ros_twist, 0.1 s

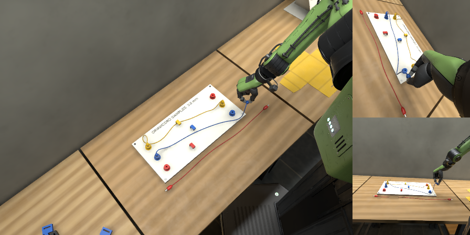R 157 -401 128, -17 11 -98, 93 -30 -20, 0, tips 15 37 124, 16 58 125, 7 45 63, -10 43 56. Base. Camera 415 230 1104, 3 -51 -86, -100 4 -6

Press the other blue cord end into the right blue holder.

twist: {linear: {x: 0.023, y: 0.001, z: -0.035}, angular: {x: 0.45, y: -0.29, z: -0.30}}
gripper: {position: 0.000}
thumb: {thumb_x: 0.000, thumb_y: 0.000, thumb_z: 0.000}
index: {index_x: 0.000, index_y: 0.000, index_z: 0.000}
middle: {middle_x: 0.000, middle_y: 0.000, middle_z: 0.000}
ring: {ring_x: 0.000, ring_y: 0.000, ring_z: 0.000}
cmd_vel: {linear: {x: 0.000, y: 0.000}, angular: {z: 0.00}}
